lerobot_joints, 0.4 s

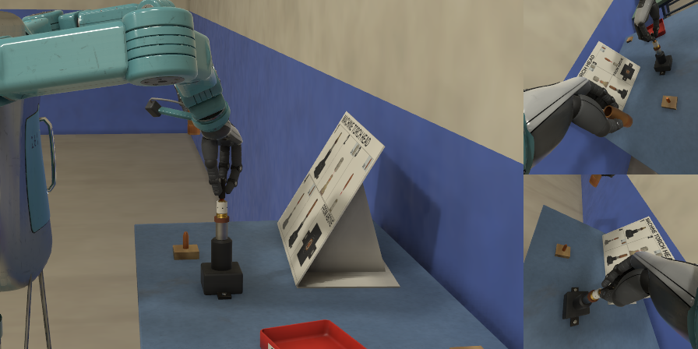R joints 109 27 -109 112 72 -44 42, 450 -3 191, -1 -1 -100, 60 80 -1, 4, tips 16 38 124, 23 56 125, 6 57 125. L joints 131 86 -113 119 100 -62 -4, 425 335 279, 1 0 -100, -79 61 0, 18, tips 15 -30 124, 24 -63 125, 7 -63 124. Torso joints 327. Base. Camera 303 -1497 545, 14 97 -22, 99 -14 2
{"right_j1.pos": 109.2, "right_j2.pos": 27.5, "right_j3.pos": -108.7, "right_j4.pos": 112.2, "right_j5.pos": 71.6, "right_j6.pos": -43.8, "right_j7.pos": 42.2, "right_grip.pos": 4, "right_thumb_x.pos": 16.4, "right_thumb_y.pos": 37.6, "right_thumb_z.pos": 124.0, "right_index_x.pos": 23.4, "right_index_y.pos": 55.8, "right_index_z.pos": 124.7, "right_middle_x.pos": 6.3, "right_middle_y.pos": 56.6, "right_middle_z.pos": 124.6, "left_j1.pos": 130.9, "left_j2.pos": 85.5, "left_j3.pos": -112.6, "left_j4.pos": 119.2, "left_j5.pos": 100.4, "left_j6.pos": -62.1, "left_j7.pos": -4.4, "left_grip.pos": 19, "left_thumb_x.pos": 15.3, "left_thumb_y.pos": -29.7, "left_thumb_z.pos": 124.0, "left_index_x.pos": 24.0, "left_index_y.pos": -63.3, "left_index_z.pos": 125.0, "left_middle_x.pos": 6.9, "left_middle_y.pos": -62.8, "left_middle_z.pos": 123.6, "t1.pos": 327.3, "forward.pos": 0.0, "left.pos": 0.0, "turn_left.pos": 0.0}

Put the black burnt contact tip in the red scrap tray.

{"right_j1.pos": 99.4, "right_j2.pos": 27.7, "right_j3.pos": -97.7, "right_j4.pos": 98.1, "right_j5.pos": 104.9, "right_j6.pos": -48.4, "right_j7.pos": -22.3, "right_grip.pos": 0, "right_thumb_x.pos": 16.0, "right_thumb_y.pos": 50.7, "right_thumb_z.pos": 119.4, "right_index_x.pos": 22.5, "right_index_y.pos": 50.8, "right_index_z.pos": 122.9, "right_middle_x.pos": 6.3, "right_middle_y.pos": 51.4, "right_middle_z.pos": 121.9, "left_j1.pos": 130.9, "left_j2.pos": 85.5, "left_j3.pos": -112.7, "left_j4.pos": 119.0, "left_j5.pos": 100.5, "left_j6.pos": -62.1, "left_j7.pos": -4.5, "left_grip.pos": 3, "left_thumb_x.pos": 17.6, "left_thumb_y.pos": -55.7, "left_thumb_z.pos": 114.0, "left_index_x.pos": 21.5, "left_index_y.pos": -49.4, "left_index_z.pos": 120.2, "left_middle_x.pos": 6.0, "left_middle_y.pos": -49.6, "left_middle_z.pos": 116.9, "t1.pos": 327.5, "forward.pos": 0.0, "left.pos": 0.0, "turn_left.pos": 0.0}
